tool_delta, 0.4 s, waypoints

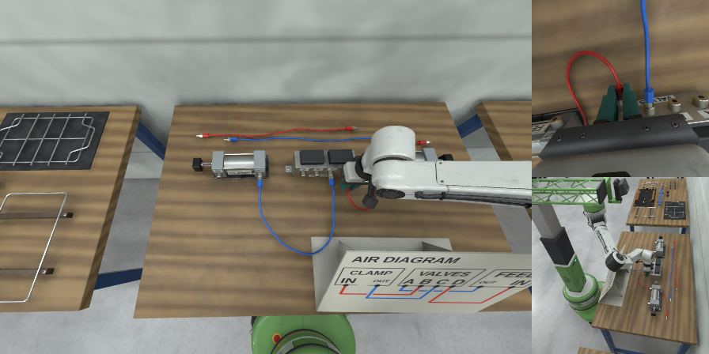R 255 567 191, -1 100 -1, -100 -1 -1, 14. Base. Head 0 69. Camera 1476, 0 93 36, 100 0 0

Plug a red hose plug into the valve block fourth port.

R496499503501499500486 B500500500
